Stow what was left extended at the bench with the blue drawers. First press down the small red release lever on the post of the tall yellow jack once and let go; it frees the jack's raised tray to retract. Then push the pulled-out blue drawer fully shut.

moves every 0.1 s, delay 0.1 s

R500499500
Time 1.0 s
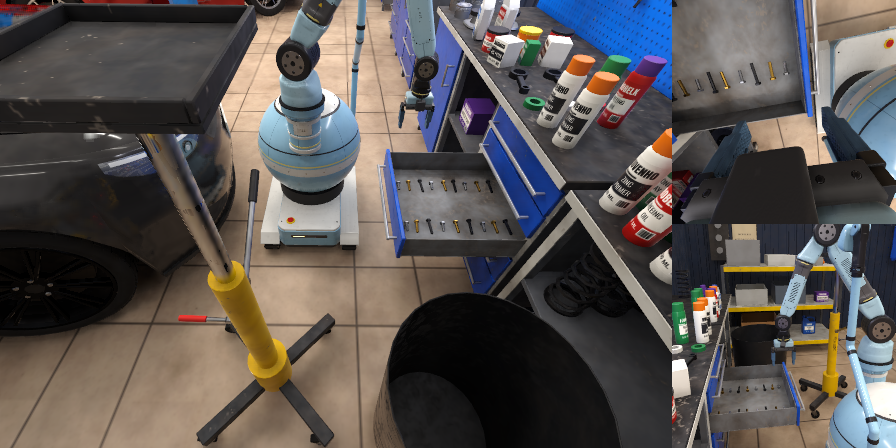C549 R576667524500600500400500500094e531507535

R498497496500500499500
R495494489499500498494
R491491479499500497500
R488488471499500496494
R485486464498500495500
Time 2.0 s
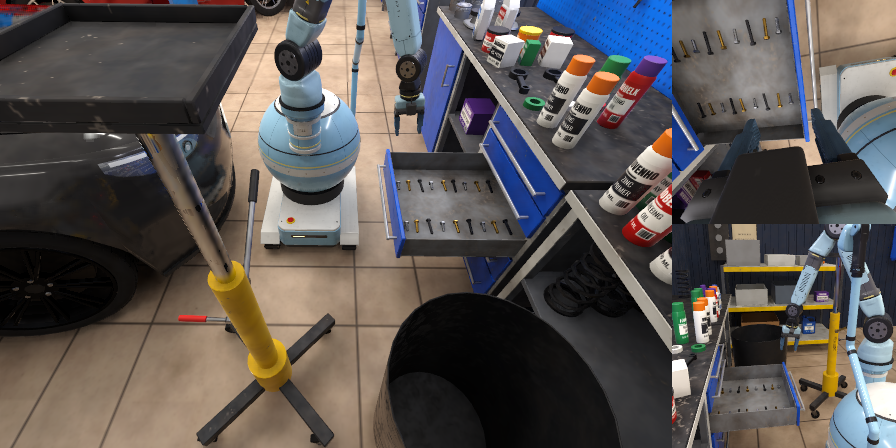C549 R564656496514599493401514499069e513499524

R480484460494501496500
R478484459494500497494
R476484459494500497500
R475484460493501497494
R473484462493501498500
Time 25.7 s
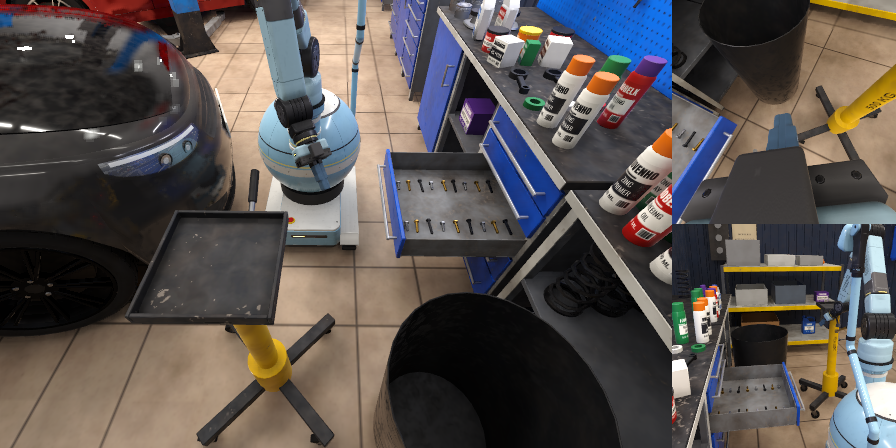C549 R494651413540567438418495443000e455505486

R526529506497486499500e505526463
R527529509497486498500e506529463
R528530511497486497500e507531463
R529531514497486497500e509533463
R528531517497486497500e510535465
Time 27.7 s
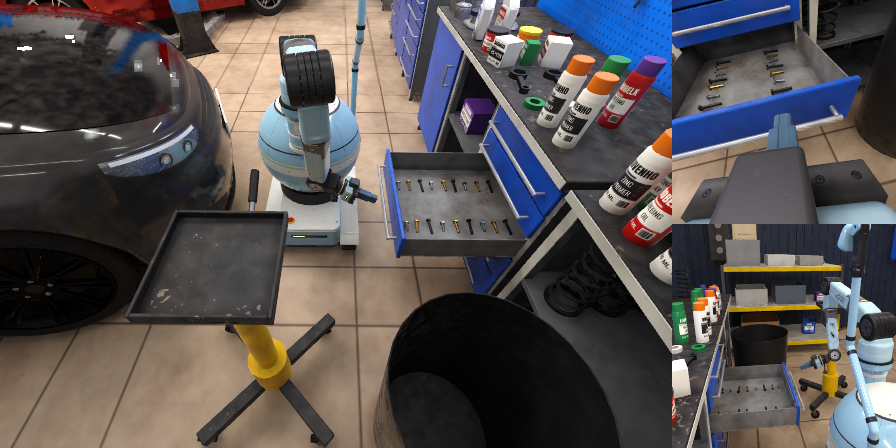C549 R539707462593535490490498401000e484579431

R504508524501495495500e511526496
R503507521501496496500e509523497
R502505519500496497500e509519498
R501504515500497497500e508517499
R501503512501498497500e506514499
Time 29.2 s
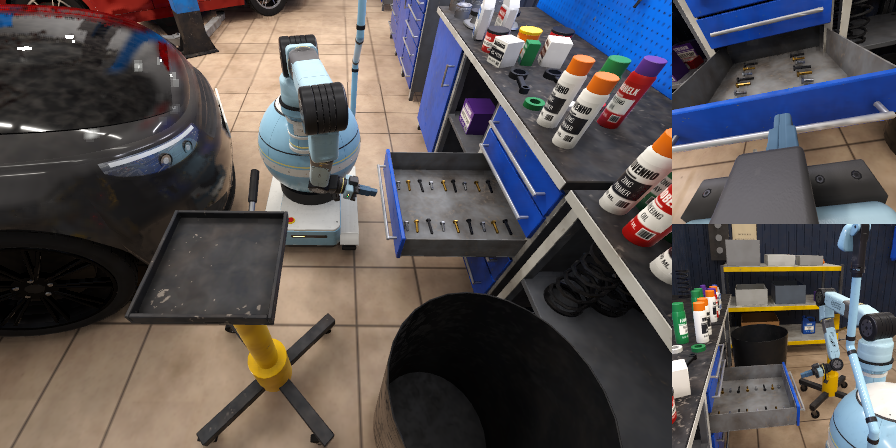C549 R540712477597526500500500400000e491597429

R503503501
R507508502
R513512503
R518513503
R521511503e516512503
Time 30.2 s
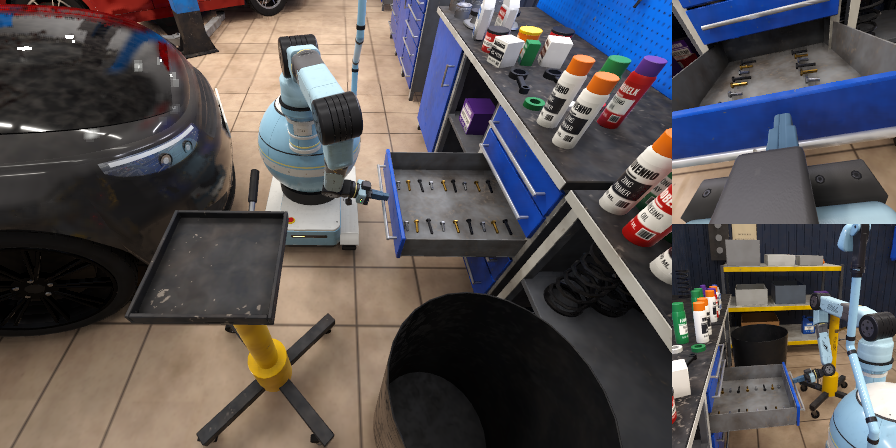C549 R554720478597526500500500400000e500604431

hold
hold
R502499500
R504499500
R505499501
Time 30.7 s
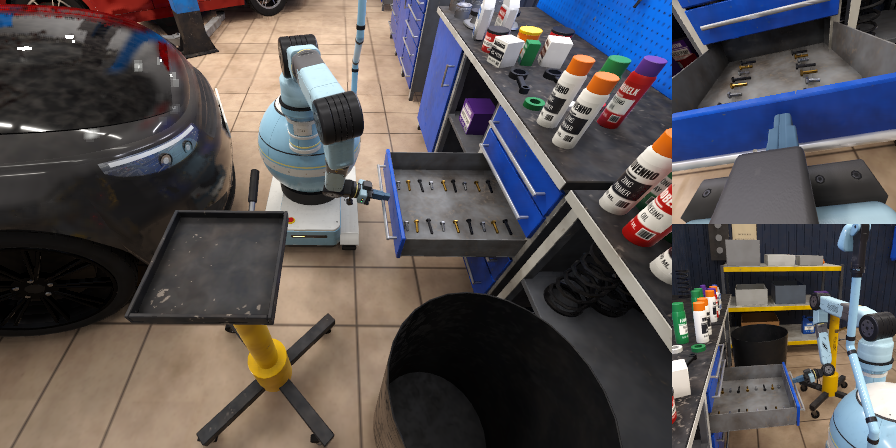C549 R555720478597526500500500400000e500604431

R504499501
R504499500
R505498500
R505498500
R506498500
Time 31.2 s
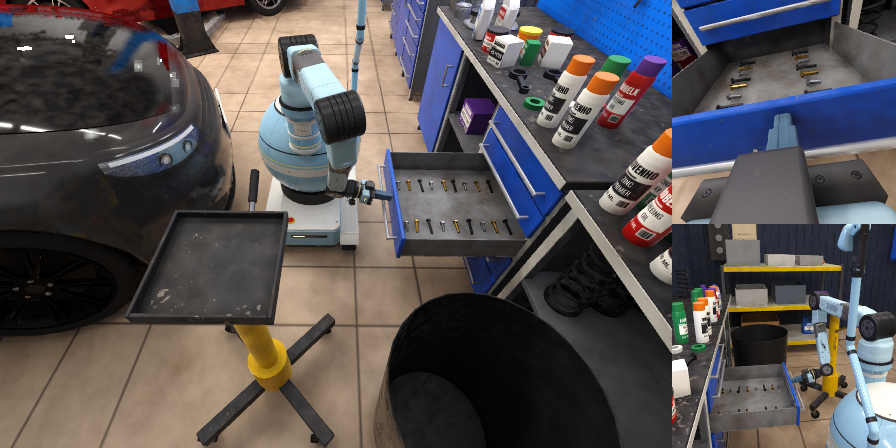C549 R557720478597526500500500400000e502604431

R508499500
R510499500
R512499501
R515499501
R517498501
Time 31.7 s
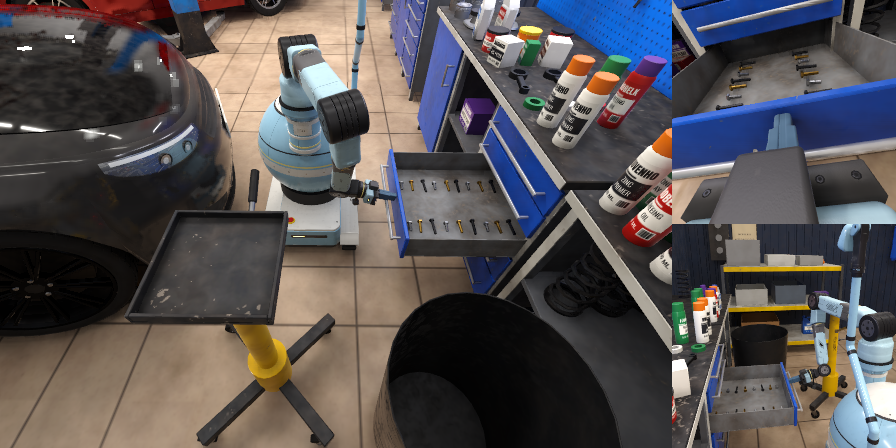C549 R562720478597526500500500400000e504603432

R518498501
R520498500e514498505
R521498499
R522499500
R523499500
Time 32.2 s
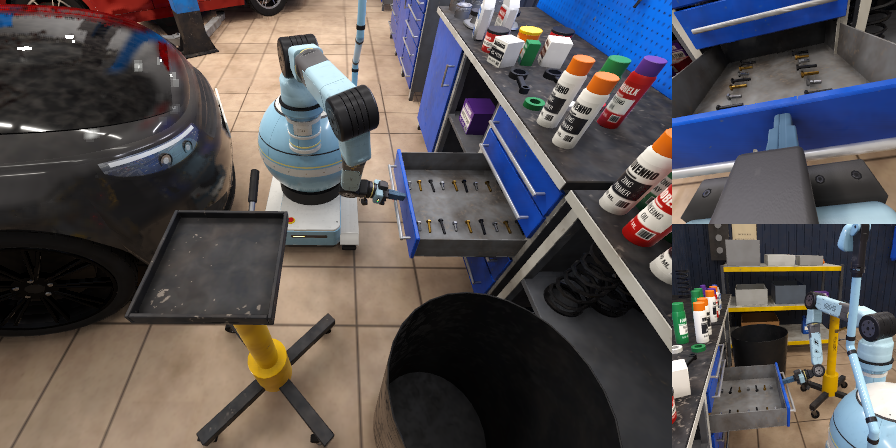C549 R572720478597526500500500400000e510602434

R523499500
R522499499
R522499499
R522499500
R522498501
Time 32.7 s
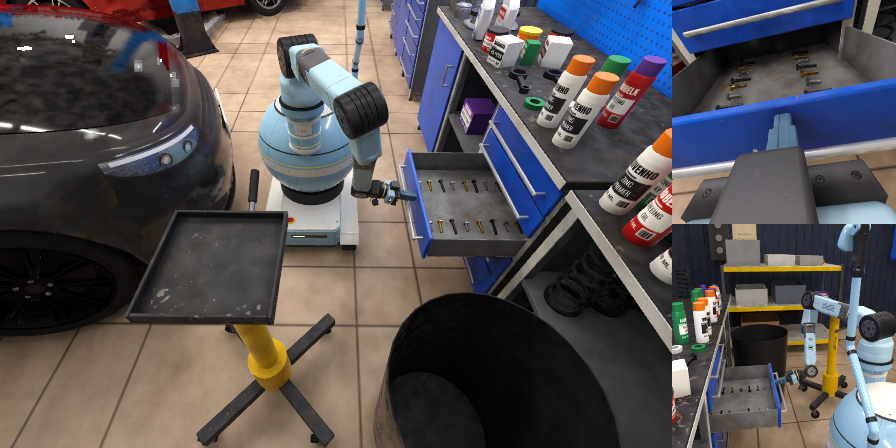C549 R583720478597526500500500400000e515602436

R522498501e515499507
R522498501
R522499501
R522499501
R522499501
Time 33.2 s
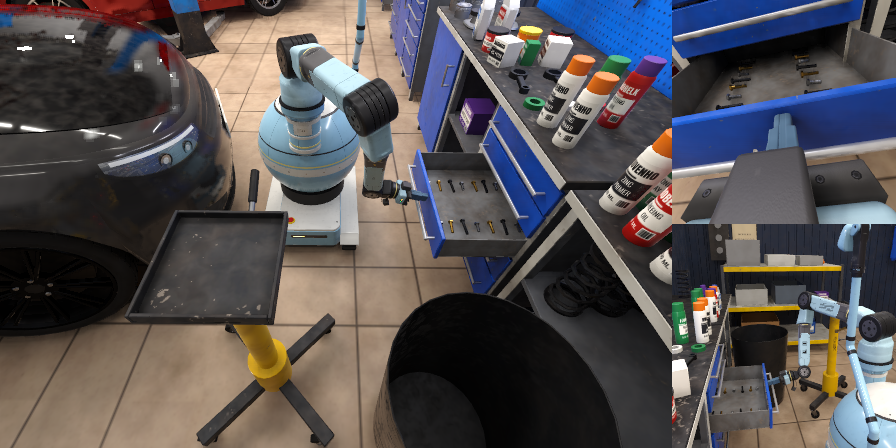C549 R594720478597526500500500400000e521601439

R522499501
R522499501
R522499500
R522498499
R521498499
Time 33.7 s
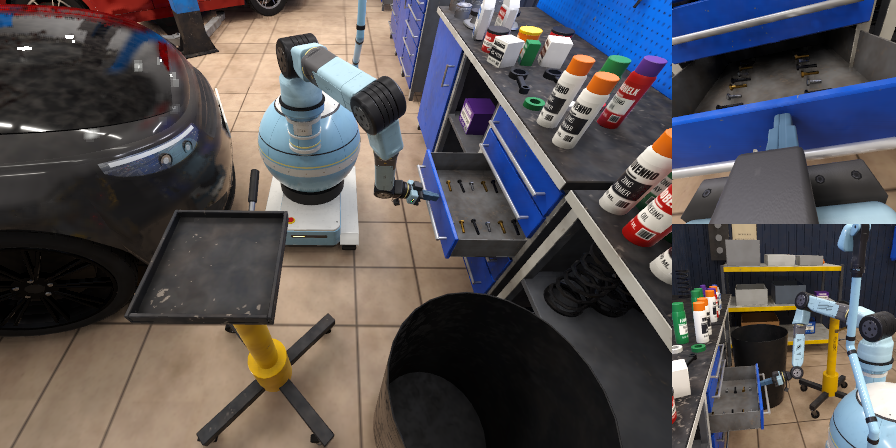C549 R606720478597526500500500400000e527602442

R521498499
R522498499
R523498499
R522498499
R521499500
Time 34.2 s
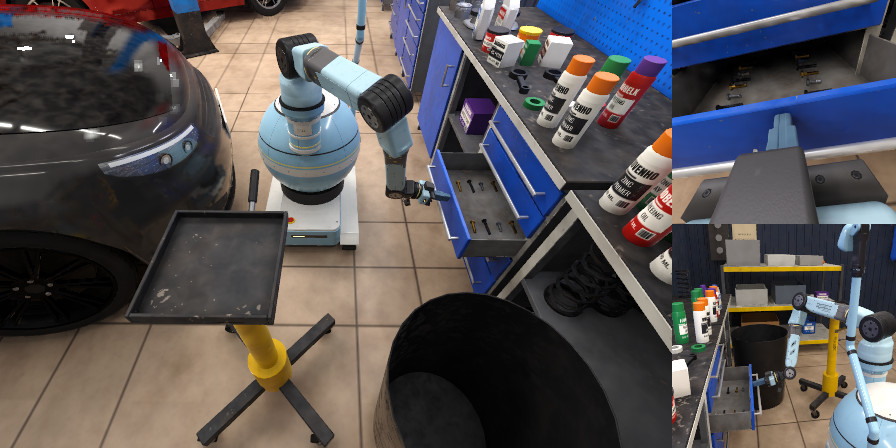C549 R618720478597526500500500400000e533602446

R521499500
R521500500
R522500500
R521499501
R521499500e512501509
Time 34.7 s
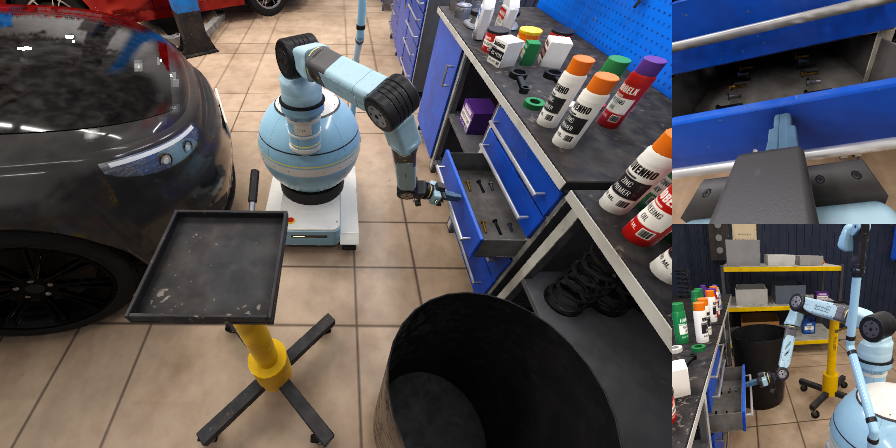C549 R628720478597526500500500400000e537603449

R521499500
R522499500
R522499500
R522498501
R521498501
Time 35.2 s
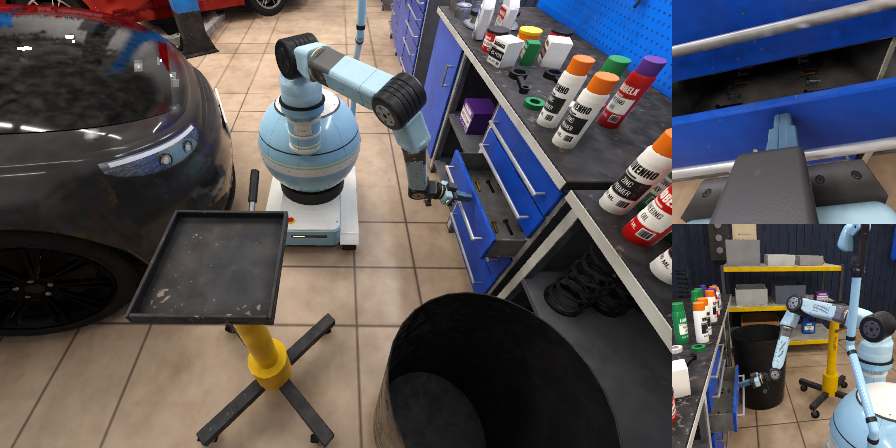C549 R640720478597526500500500400000e543604453

R521498501
R522498500
R522498500
R521498500
R519499500
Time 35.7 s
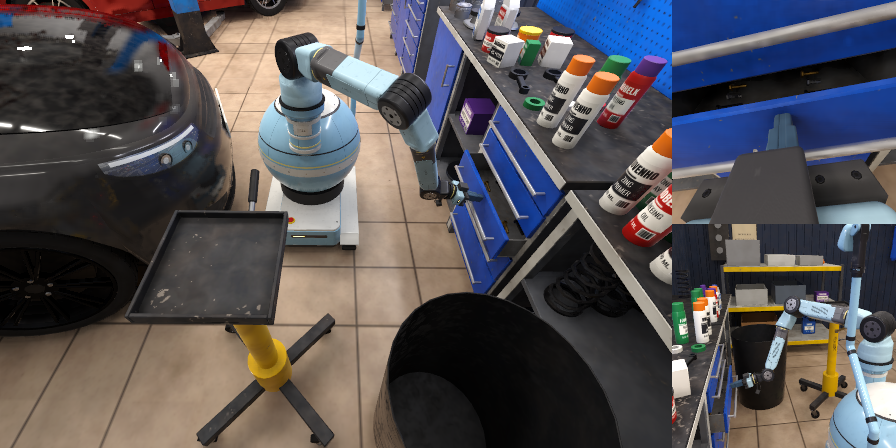C549 R650720478597526500500500400000e547606456

R518498500
R515498500
R513498501
R511498501
R509498501
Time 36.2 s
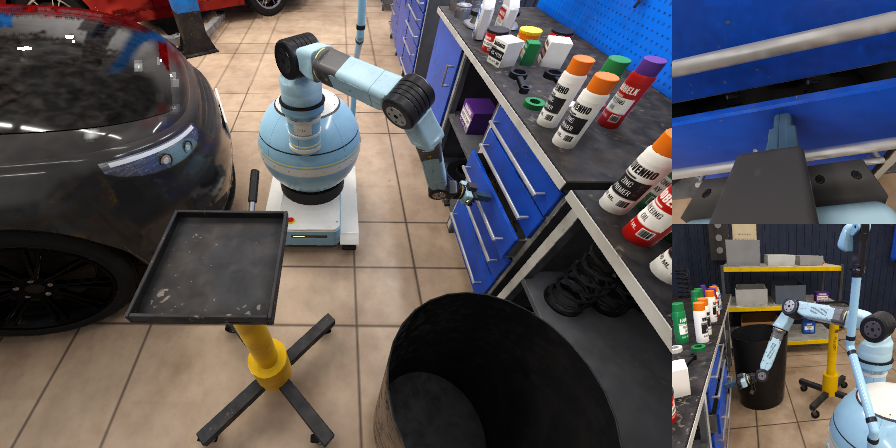C549 R658720478597526500500500400000e550607459

R506498500
R504498500
R503498500
hold
hold
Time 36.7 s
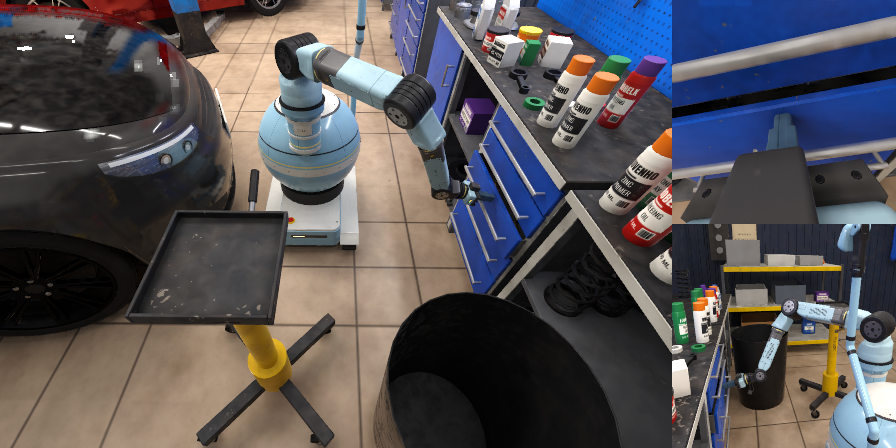C549 R661720478597526500500500400000e551608460

hold
hold
hold
R502498501
R503498501
